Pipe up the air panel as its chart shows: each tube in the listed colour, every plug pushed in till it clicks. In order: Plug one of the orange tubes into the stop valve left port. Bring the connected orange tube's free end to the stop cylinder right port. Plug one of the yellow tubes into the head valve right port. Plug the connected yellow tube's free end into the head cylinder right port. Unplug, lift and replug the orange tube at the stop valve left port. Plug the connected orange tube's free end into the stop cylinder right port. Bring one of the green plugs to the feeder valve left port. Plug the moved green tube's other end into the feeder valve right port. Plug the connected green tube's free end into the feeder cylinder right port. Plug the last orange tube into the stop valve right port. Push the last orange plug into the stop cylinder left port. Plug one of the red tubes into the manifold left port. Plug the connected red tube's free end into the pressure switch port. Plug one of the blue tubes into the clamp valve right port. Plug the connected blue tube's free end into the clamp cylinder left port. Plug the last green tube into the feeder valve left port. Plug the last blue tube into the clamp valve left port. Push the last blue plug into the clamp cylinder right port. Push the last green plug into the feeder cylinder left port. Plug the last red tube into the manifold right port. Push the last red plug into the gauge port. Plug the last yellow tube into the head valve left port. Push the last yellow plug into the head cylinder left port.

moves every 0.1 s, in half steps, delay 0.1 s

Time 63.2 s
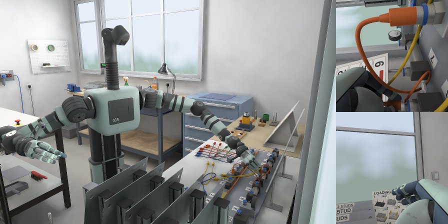C515 R415581418591541503523455414081t513490603i518589604m503590605r489590602e327599491 L606641498564564457525535590000t500465602i514451607m505462553r491464547e543585586

L506528515503500502500t515479492i505531485
Lt516481493i505530486
L507526513
L507526513506498502500t516482494i505529487
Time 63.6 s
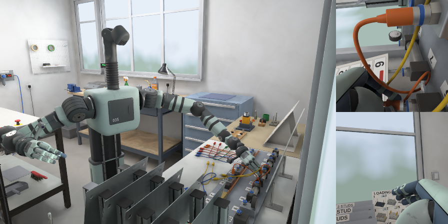C515 R414581418591541503523455414081t513490603i518589604m503590605r489590602e327599491 L606642498564563456526536590000t499464601i514451607m505462553r491464547e543586586

hold
Lt515483494i505529487
L507522513i505528487
L504508508t513490497i503521492m500501502r500500502
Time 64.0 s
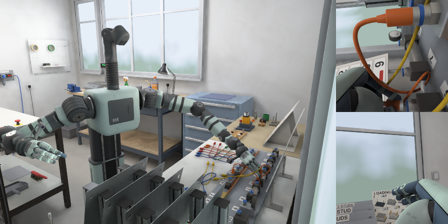C515 R414581418591541503523455414081t513490603i518589604m503590605r489590602e327599491 L606642498564564456526536590000t499464601i514451607m505462553r491464547e543586585

L499494504t510502501i500505497m500500505r500502505
L499494504t508511502i498492499m500501509r500503506
Lt509511502i497491498m500500508r500502506
L496496502t512510501i499492498m500501505r500500505
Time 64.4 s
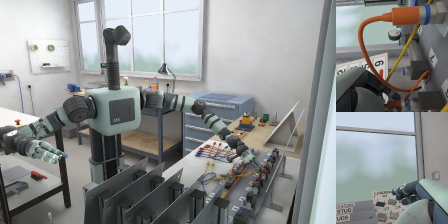C515 R416581418591541503523455414081t513490603i518589604m503590605r489590602e327599491 L606641499563565458525534591003t505472603i513448606m505463559r492467552e544583587

Lt510508501m500500502
Lt508506501i500496500
Lt502500500i500496500
Lt498490498i501505499m500500498r500500499
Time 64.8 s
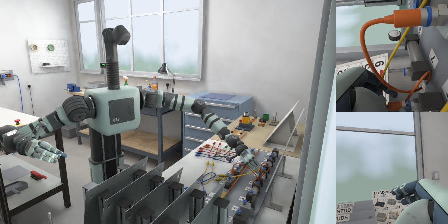C515 R415581418591541503523455414081t513490603i518589604m503590605r489590602e327599491 L606641499563565458525534591014t517480604i513443604m505463563r492466556e544583587

Lt498482496i502513497m500500497r500500497
Lt499480494i502517495
Lt500486495m500500497
Lt499495499i500503500m500500497r500500498
